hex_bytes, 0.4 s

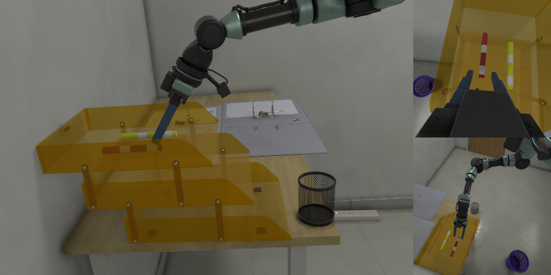R -129 278 753, -53 85 2, 5 0 100, 44. Camera 506, -3 37 93, 100 9 0

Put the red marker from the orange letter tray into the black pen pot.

7FE81094D7F87FB818733
